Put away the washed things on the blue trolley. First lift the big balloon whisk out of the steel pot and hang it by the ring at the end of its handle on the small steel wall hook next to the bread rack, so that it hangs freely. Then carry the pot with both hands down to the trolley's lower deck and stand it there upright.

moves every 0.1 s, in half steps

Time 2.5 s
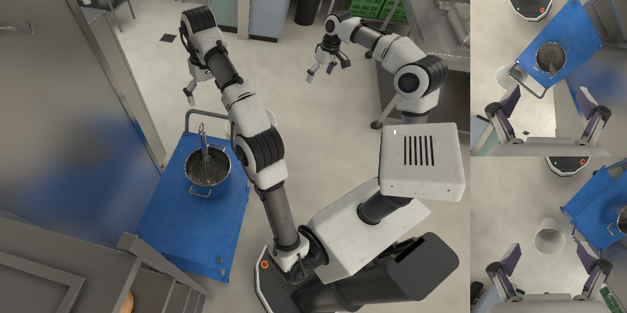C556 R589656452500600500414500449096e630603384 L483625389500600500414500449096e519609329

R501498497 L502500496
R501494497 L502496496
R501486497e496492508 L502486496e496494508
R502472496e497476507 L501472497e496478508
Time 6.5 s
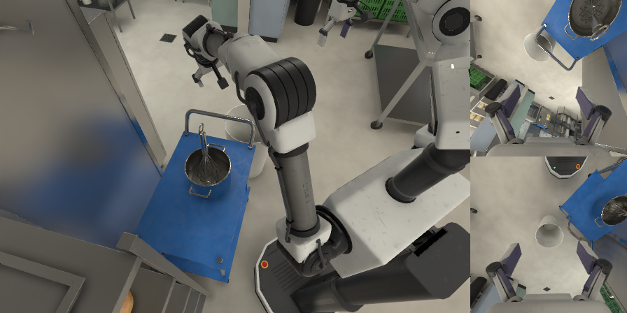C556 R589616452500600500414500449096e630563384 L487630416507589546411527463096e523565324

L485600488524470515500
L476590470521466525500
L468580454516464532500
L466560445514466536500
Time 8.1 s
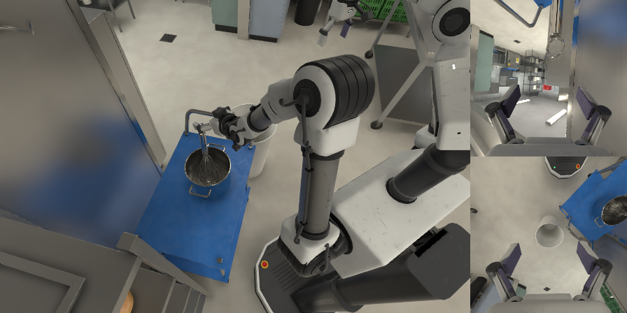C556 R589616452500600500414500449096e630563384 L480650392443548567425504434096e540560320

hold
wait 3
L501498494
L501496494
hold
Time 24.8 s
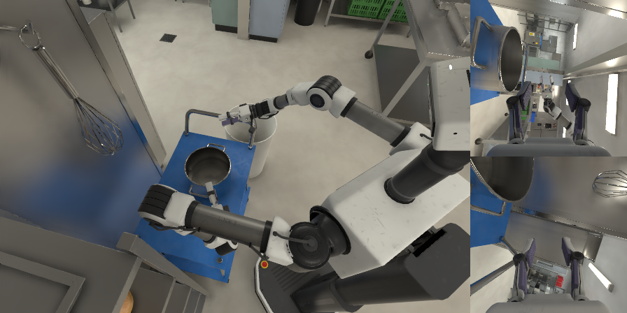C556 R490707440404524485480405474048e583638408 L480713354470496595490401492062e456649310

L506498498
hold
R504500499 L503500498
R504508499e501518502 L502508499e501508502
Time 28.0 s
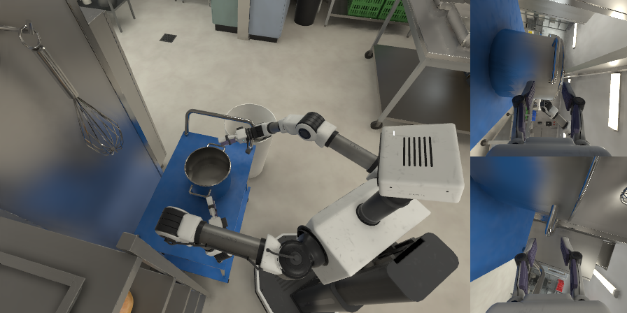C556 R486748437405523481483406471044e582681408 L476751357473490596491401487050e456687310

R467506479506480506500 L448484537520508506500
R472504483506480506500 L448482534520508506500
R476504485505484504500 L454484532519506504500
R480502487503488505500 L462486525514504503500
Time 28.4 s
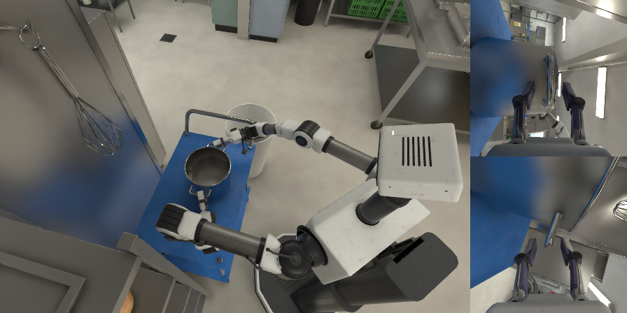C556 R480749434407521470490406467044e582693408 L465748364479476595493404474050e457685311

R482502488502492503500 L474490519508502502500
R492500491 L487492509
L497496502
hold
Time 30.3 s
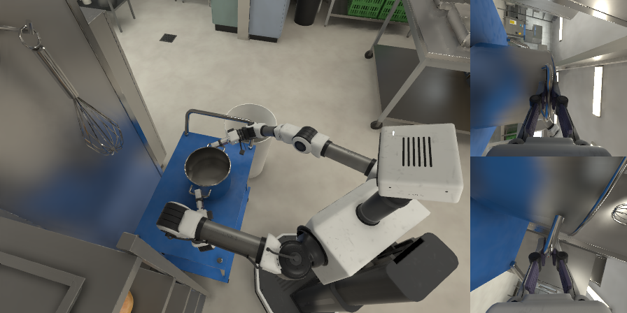C556 R477749433408520467492406466009e582701406 L462748365479474594493404472009e457685313

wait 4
L503494501
hold
L504494502
L503494501
hold
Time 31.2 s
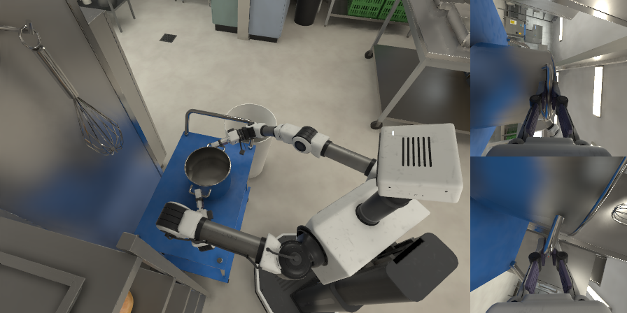C556 R477749434408520467492406466009e582701407 L462748365479474594493404472009e457685313

hold
R513482498 L507478503
R524464501500502500500 L512460507501502502500
R542440506500506500500 L523442513501508502500
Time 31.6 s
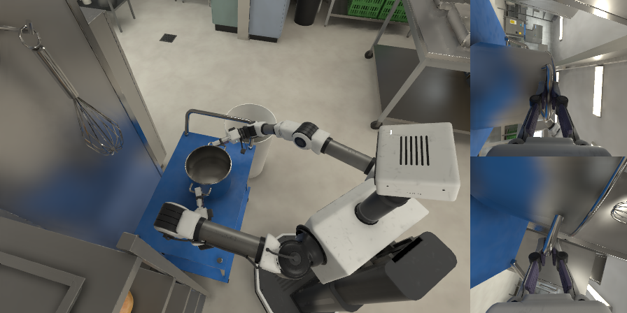C556 R479747435407520469491406466009e582695407 L463744367480474595493404473009e457682311

R562428507501510502500 L535434517502512499500
R581420511502514499500 L545426525502516499500
R594422515500516500500 L554426534501518502500
R601426519500518500500 L557430539501520502500
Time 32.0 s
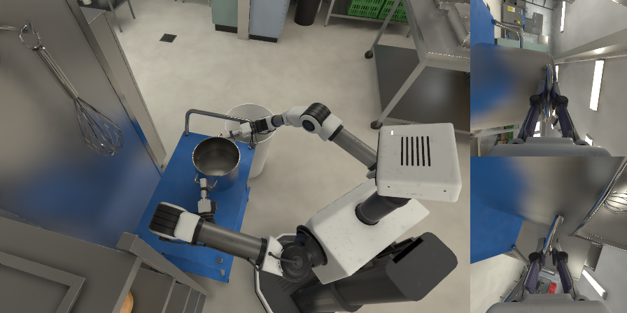C556 R494733438404520479487406467009e584669408 L471731372489474596490404473009e457671307

R603436518500518500500 L561438541501522502500
R604440520500518500500 L562442543503522501500
R606444519501518502500 L565444544501522502500
R608448518501518502500 L567448544501522502500
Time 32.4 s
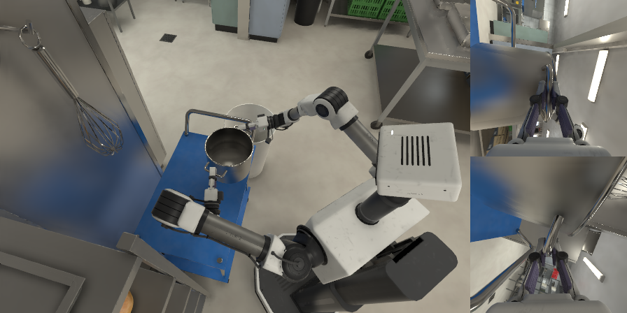C556 R514724443402520493483407469009e592649408 L482721381502474597487404475009e461661313

R611450516501520502500 L569452546501524502500
R614454516500520500500 L571456549503524501500
R614456516498522501500 L572460551501526502500
R614462516498522501500 L575464551501524502500
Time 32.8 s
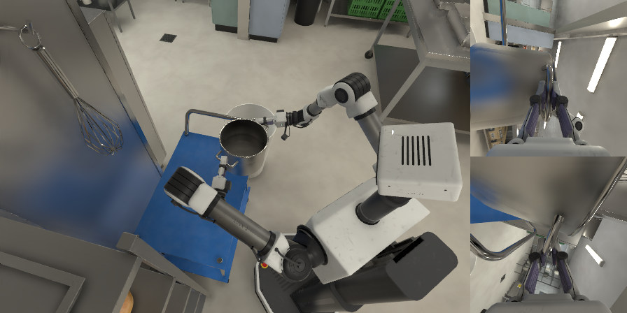C556 R535716447402521507478407472009e605636410 L494714390517474595483404477009e469652325

R615468515499522503500 L577470552501524502500
R617474514501522502500 L580474553501524502500
R619480513500522500500 L581478554500526500500
R619486510500522500500 L585486552500526500500
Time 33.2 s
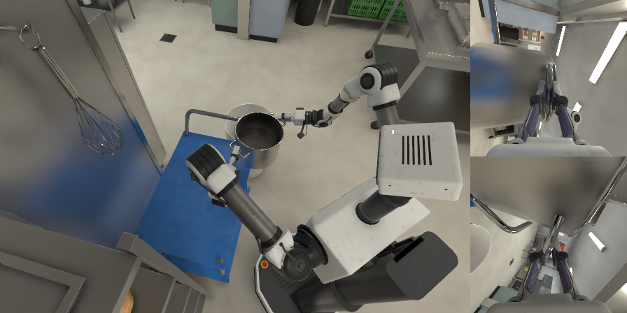C556 R557713450405521522474407475009e626628415 L508710401532474591480404480009e484646341

R620492507498522501500 L587494553500524500500
R619502506499522503500 L588504550501524502500
R618510504501522502500 L588514550501524502500
R616524502500522500500 L590526546500522500500
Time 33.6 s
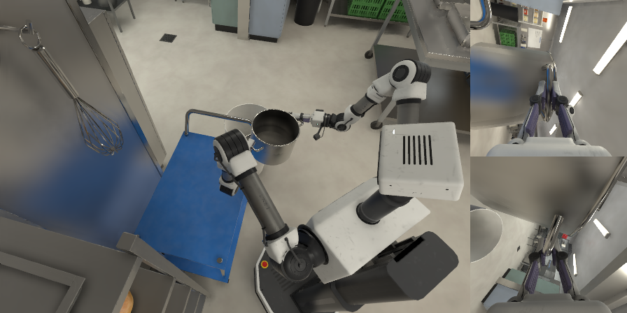C556 R580714452409520536471407479009e656629422 L524712411545474585477404483009e502647356

R610534500500520500500 L589536540500520500500
R605548496500518500500 L587548534500518500500
R600558492500516500500 L584558526500518500500
R592568487500514500500 L579570518500516500500
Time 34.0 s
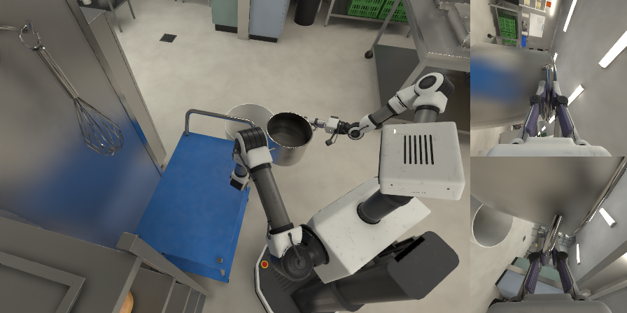C556 R600724453413520545469406483009e689646423 L540722418554474580475404486009e518656367

R584576483500512500500 L574578511500512500500
R575584479500510500500 L569586500500510500500
R569592478 L566592495
R563594475499504498500 L563596487500506500500
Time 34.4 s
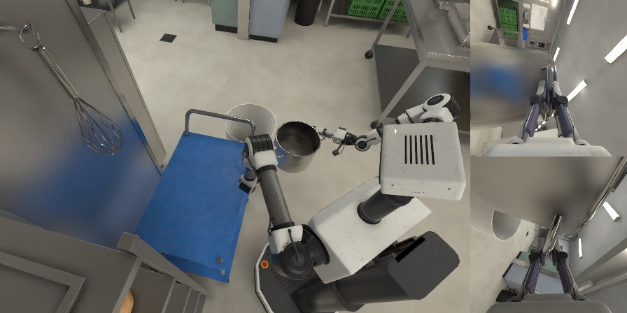C556 R615741450416519550469406484009e709667420 L553739419559474577475404486009e526672374

R559596473499504498500 L560600482
R555600471499502498500 L556602475
R551602471 L555602471
R547602469499498498500 L552602466497500499500
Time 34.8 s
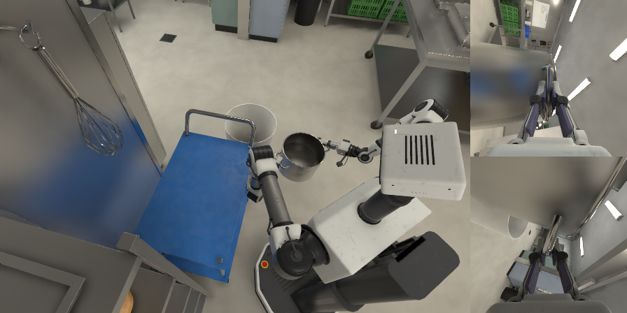C556 R626760446416519551469406484009e707678423 L563758415559473576475404486009e530692375

R544602469 L551602461497498499500
R543598467499496498500 L549600458498498501500
R542596465499496498500 L551596457498498501500
R540590466499496498500 L546588458498498501500
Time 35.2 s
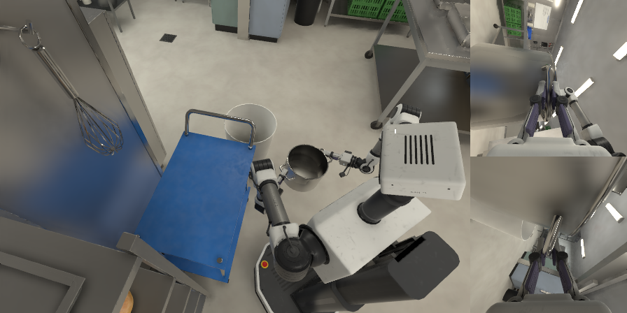C556 R635779440415519549469406484009e693691432 L573778408557474578475404486009e533712372

R536582467499496498500 L543578460498498501500
R529568471499496498500 L536566464500498500500
R524554475499496498500 L531552470500498500500
R513530484 L520530480
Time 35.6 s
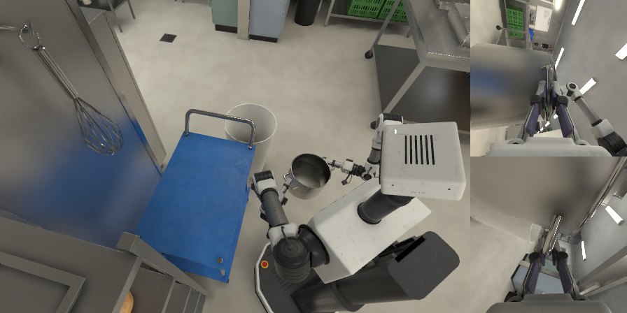C556 R641792436414520547470406483009e683706433 L580790402556474579475404485009e536727367

hold
hold
R498496497
hold
R498498497 L502496499
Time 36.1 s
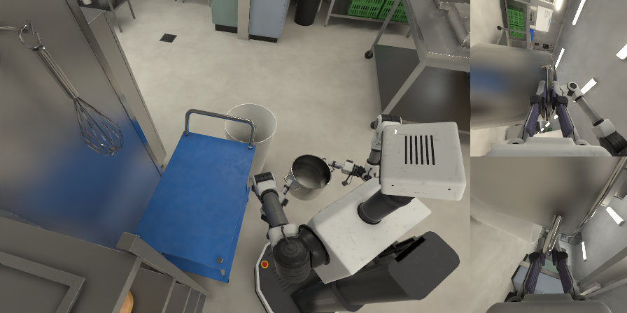C556 R641793435414520547469406483009e683707433 L580791402555474579475404486009e537729366

R498502497 L502500499
R498508497e498512501 L502506499e501508502
R498516497e501520502 L502514499e502516503
R498524497e503526501 L502522499e503524505
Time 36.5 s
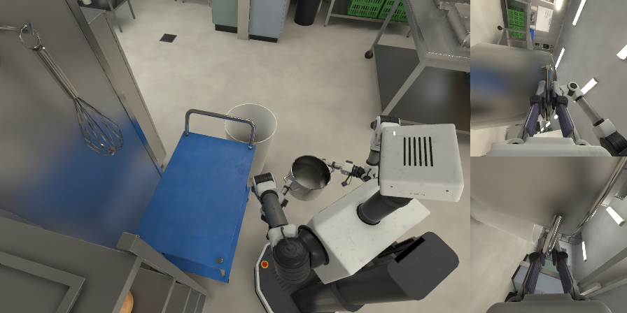C556 R641795435414520547469406483009e682710433 L580794402555474579475404486009e537731366

R498530497e500534500 L502528499e502530503
R498536497e498540501 L502536499e501538502
R498544497e496548501 L500542500e500544500
R498550497e491554501 L500548500e501550497
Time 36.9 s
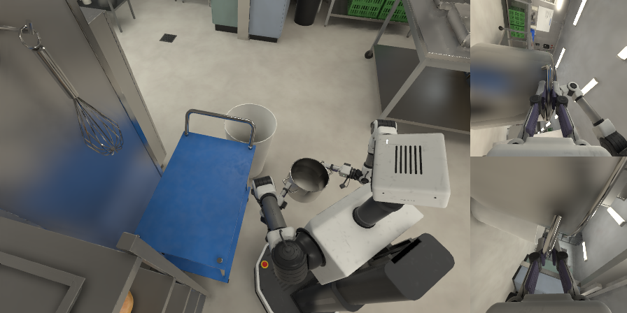C556 R641803435414520547469406483009e682717433 L580801402556474579475404486009e537739366

R498554497e488560500 L502552499e501554497
R498550497e493554500 L502550499e502552499
R498548497e496550501 L502546499e502550499
R498544497e498548501 L502542499e501544502
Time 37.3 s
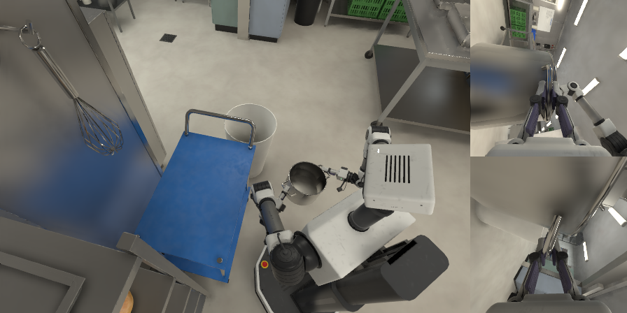C556 R641814435414520547469406483009e681728433 L580812402556474579475404486009e536749365

R498542497e498546501 L501542497e501544502
R498542497e498546501 L502542499e501544502
R498544497e497548499 L502542499e501546502
R498546497e497550499 L500544500e501546502
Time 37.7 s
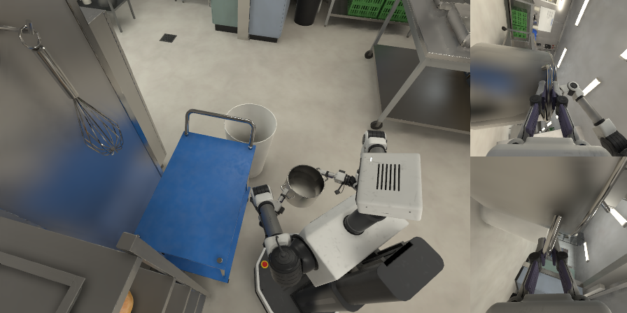C556 R641823435414520547469406483009e681737433 L580821402556474579475404486009e536758365

R498548497e498552501 L500546500e501548502
R498548497e498550501 L500546500e501548502
R498544497e500546500 L502542499500500500500e502546503
R498544497e498548501 L502544499e503546501
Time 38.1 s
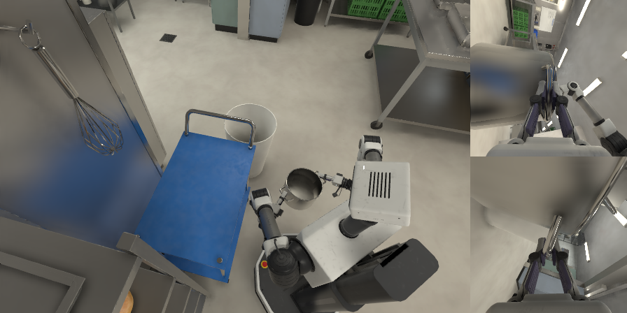C556 R641833435414520547469406484009e681747433 L580831402556474579475404486009e536768365

R498542497e498546501 L502542499e501546502
R498542497e498546501 L502542499e501544502
R498542497e500546500 L500540500e502542503
R498544497e498548501 L500542500e501544502
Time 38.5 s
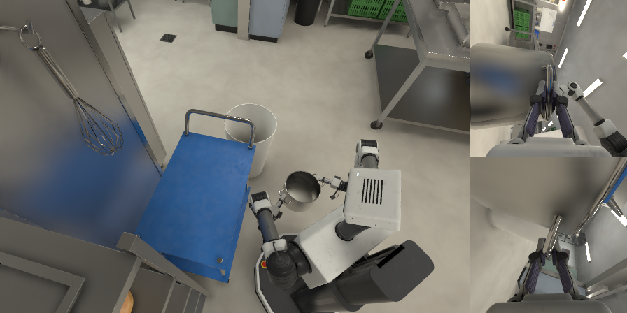C556 R641842435414520547469406484009e681756433 L580840401556474579475404486009e536777365

R498544497e498548501 L500542500e501546502
R498546497e497550499 L502546499e503548501
R498544497e500546500 L502542499e501546502
R499546498e498550501 L502544499e503548501
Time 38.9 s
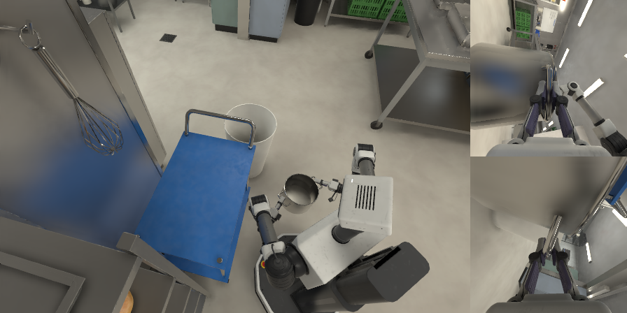C556 R641851435414520547469406484009e681766433 L580849401556474579475404486009e536787365

R499542498e500546500 L501542502e502544503
R499544498e498548501 L501544502e501546502
R498544497e498548501 L500544500e501546502
R498546497e498550501 L502544499e501548502
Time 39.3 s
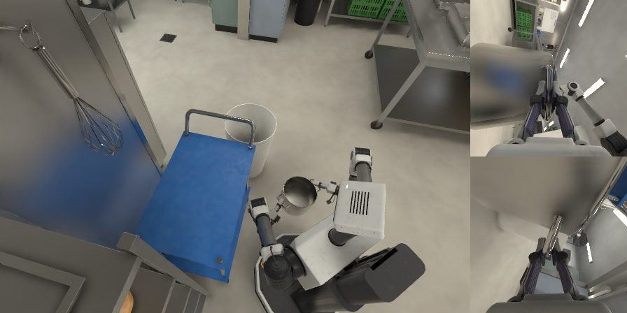C556 R641861435414520547469406484009e681775433 L580859402556474579475404486009e536796365

R498544497e500548500 L502544499e501546502
R498544497e500548500 L502542499e501546502
R498544497e498550501 L500544500e501546502
R499546498e497550499 L500544500e501548502
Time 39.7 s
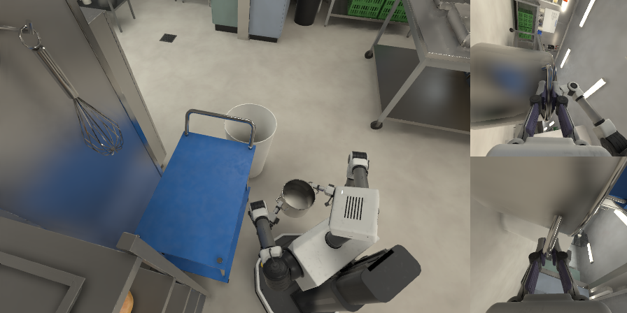C556 R641870435414520547469406484009e681784433 L580868401556474579475404486009e536805365

R499546498e498550501 L501544502e501548502
R499546498e498550501 L502546499e503548501
R498546497e498550501 L502546499e501548502
R498544497e500548500 L502544499e501548502
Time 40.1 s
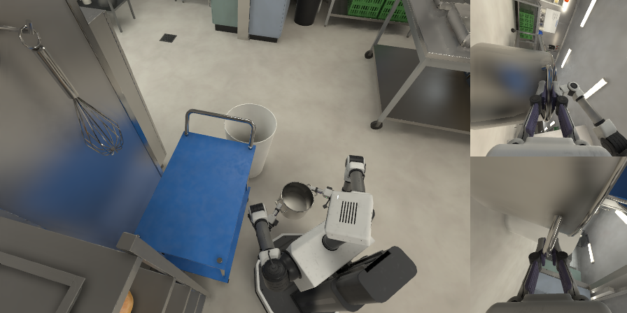C556 R641880435414520547469406484009e681794433 L580878401556474579475404486009e536815365

R499544498e500548500 L501542502e501546502
R499542498e503546501 L501540502e502544503
R499536498e507540500 L501536502e503540505
R498530497e512532500 L502530499e503534508
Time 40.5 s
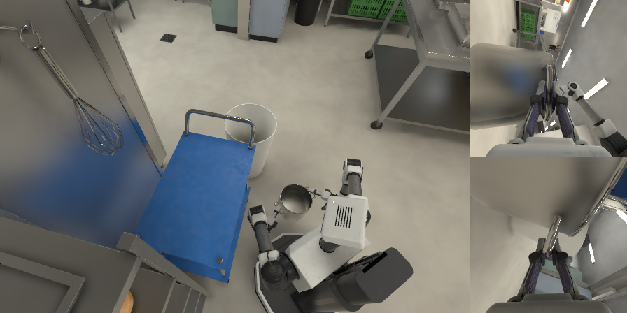C556 R641889435414520547469406484009e681803433 L580887401556474579475404486009e536824366

R499520498e504526499 L500520500e503528505
R499514498e500520500 L501512502e502516503
R499504498e497512499 L501504502
hold
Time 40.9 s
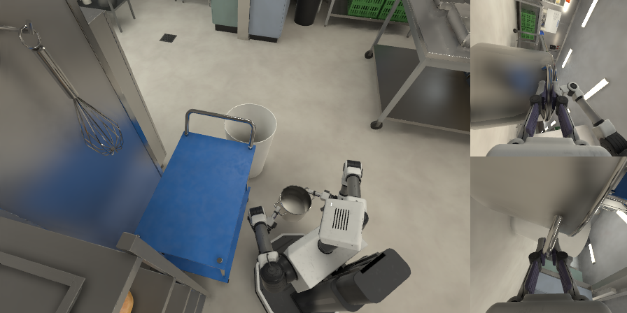C556 R641892435414520547469406483009e682806433 L580890402556474579475404486009e537827366

hold
hold
R487494492500504500500 L484492505500506500500
R475490483500512500500 L463488513500512500500
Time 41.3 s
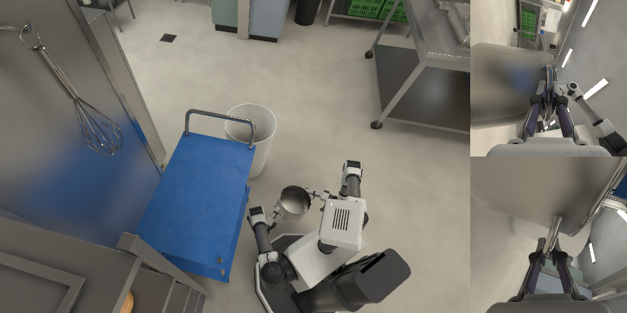C556 R640892435415520549468406484009e682806433 L579890402557474578475404487009e536828366

R454486478500516500500 L438484519500518500500
R439484476500518500500 L422484520502518499500
R421482478501514502500 L405480519503518501500
R409480481501512502500 L397480518503514501500
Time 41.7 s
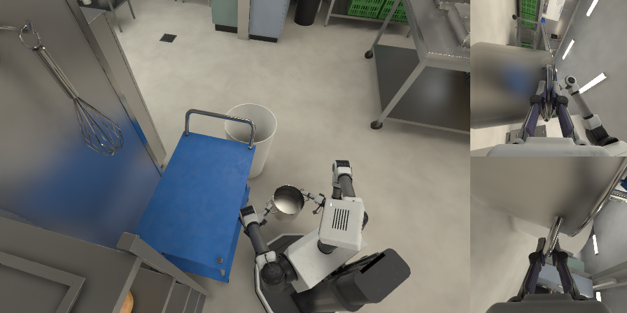C556 R628890430422521559467407488009e668810436 L563888405567474570473404490009e523824365

R399480488501506502500 L392478514501508502500
R395482493500504500500 L391480509500504500500
R391482498 L391482505
R390482500501496502500 L393482501502498499500
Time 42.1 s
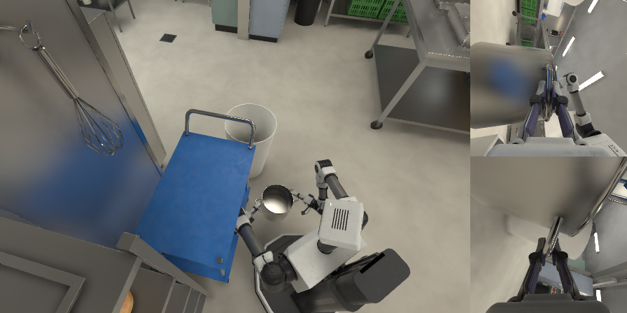C556 R608887429424521562466407490009e642810437 L543885406569474567473404492009e509821362

R389484506501494502500 L394484498503494501500
R390486508501492502500 L395484497501492502500
R390486510500490500500 L397484496500490500500
R389484513500488500500 L399484495500488500500
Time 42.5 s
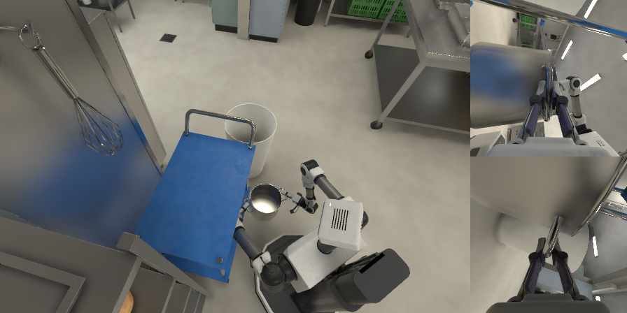C556 R588885431421521558467406488009e618805432 L523883405566475570474404490009e498820356

R388486516503486501500 L402484493502486499500
R391488517501486502500 L404486492503484501500
R391490517501484502500 L407488489500484500500
R392488518500484500500 L410488490500484500500
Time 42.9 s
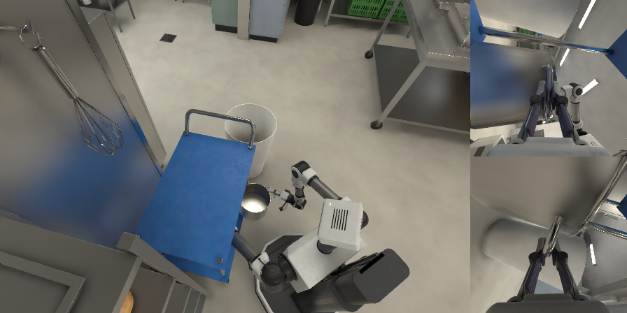C556 R567884434416520551468406485009e602798425 L505882403560474576475404487009e489820349

R393488520500484500500 L411488489500484500500
R392488521500482500500 L411490489500482500500
R392492521501482502500 L413492488500480500500
R392492521501480502500 L416492488500480500500
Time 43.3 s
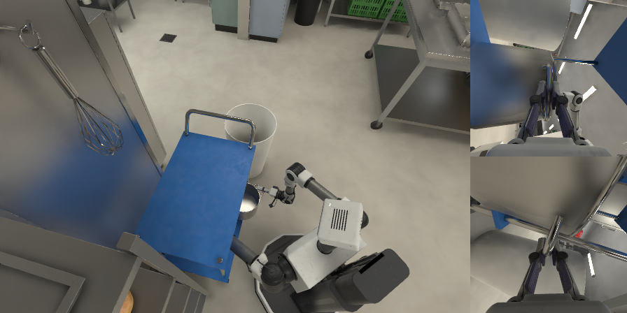C556 R546884438411520541470406482009e593794419 L488882400551474582476404485009e483821343

R394494522501480502500 L420494488500480500500
R397496522500480500500 L423494488500480500500
R405500519500482500500 L430498488500482500500
R416504517500484500500 L438502490500484500500
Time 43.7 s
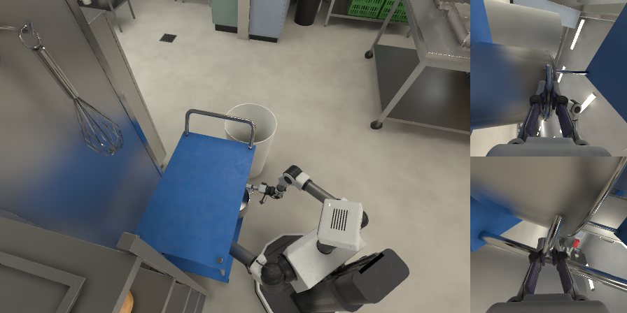C556 R527884441407521530472406478009e589795415 L473882397541474587478404482009e479823337

R437510513503488501500 L457510493500486500500
R458516509501492502500 L471516495500490500500
R479518504500496500500 L487518499
R494516502 L496514501
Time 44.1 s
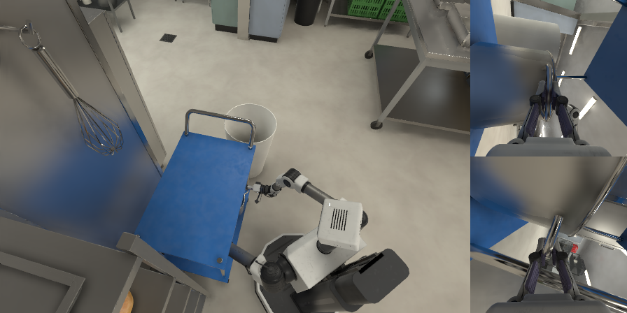C556 R519888443405521525473406477009e588801413 L468886396537474589479404481009e479829333

R501508502 L502508503500498500500
R503504501 L504504502
R503502501
hold
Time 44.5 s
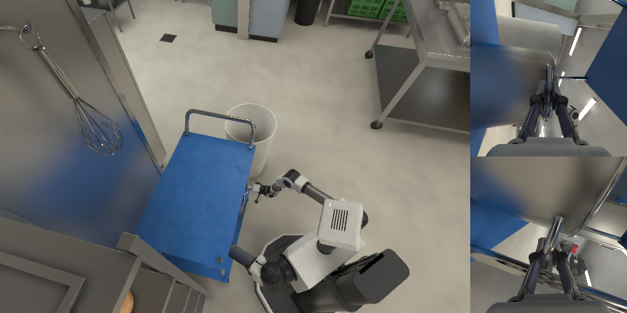C556 R519889443406520526473406477009e588803413 L468888396536474590478404481009e481832332

hold
R502496499 L502494499500500500500
hold
hold
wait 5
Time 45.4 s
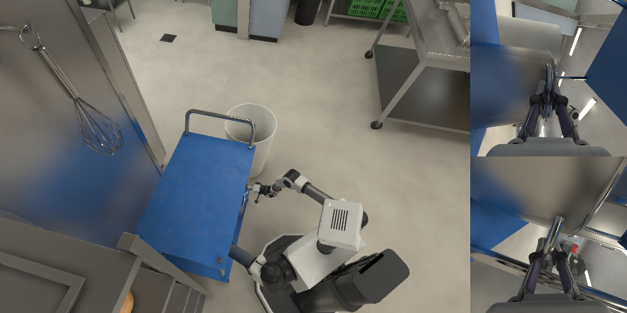C556 R519889443405520525473406477009e588803413 L468888396536474590478404481009e480831332

R502496499500500500527 L502496499500500500527
hold
R502498499
hold
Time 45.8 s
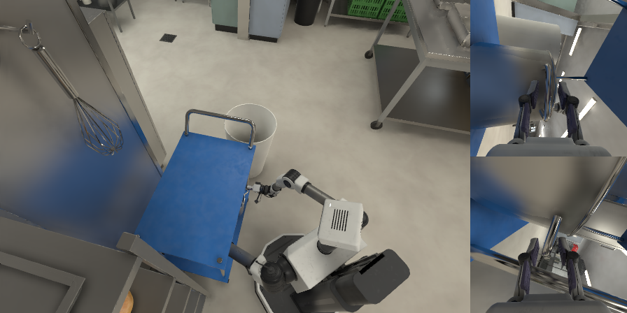C556 R519889443405521525473406477036e588803413 L468888396536474590478404481036e481831332

hold
hold
R506496498 L499498496
R530494495 L487500484501496502500
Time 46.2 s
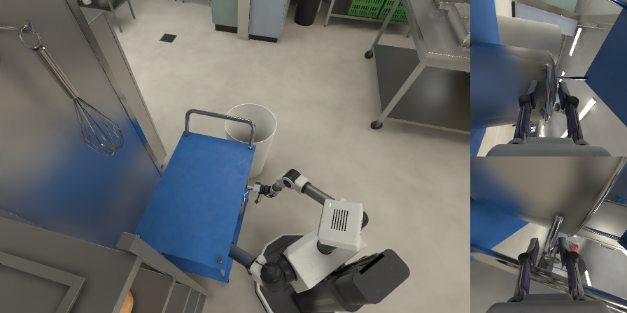C556 R519889443406521525473406477036e588803413 L467888396536474590478404481036e481832332

R557492491 L474502472501492502500
R576488488 L465504461501482502500
R579484486501500502500 L464504459501474502500
R571480487 L466502460500470500500
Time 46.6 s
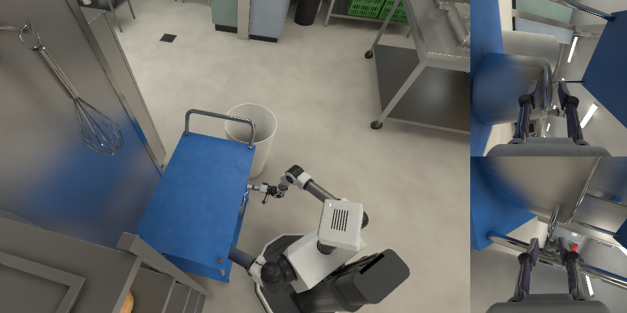C556 R533887441406521526473407477036e592798417 L461889389525474593482404478036e478831329

R562482488 L471500467500468500500
R551484490 L474500472500468500500
R546486494 L476500475500468500500
R539486494 L480502480500470500500
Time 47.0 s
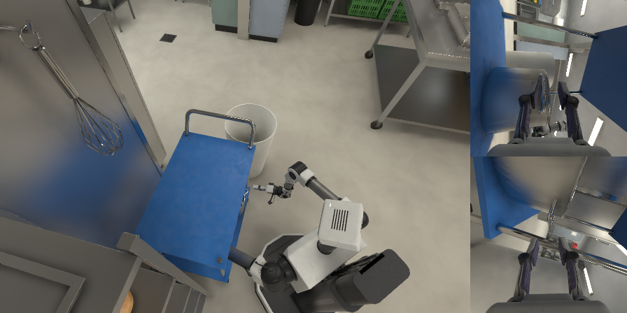C556 R543884439406520526473407477036e596795421 L456890383505474596486404475036e476829328

R534486494 L483502482500474500500
R526488495 L487500487501478502500
R519492497 L491498489501484502500
R511494498 L496498493500490500500
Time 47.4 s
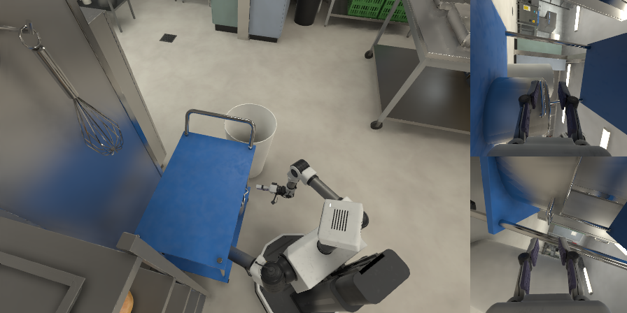C556 R547882439406520526474407476036e599792424 L453890380492474596490404473036e476828329

R506498498500502500500
R502498499
hold
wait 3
R502498499 L500498500
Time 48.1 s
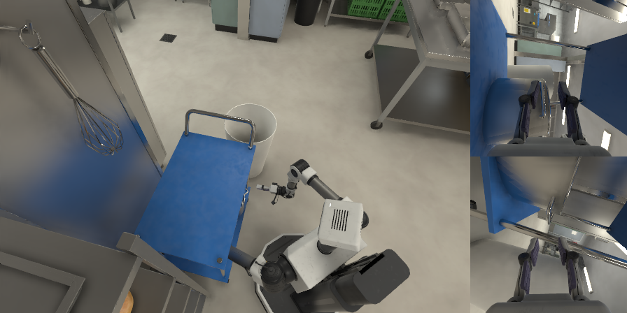C556 R547882439406520527473407477036e599792424 L453890380491474596490404473036e476828329

hold
hold
hold
hold
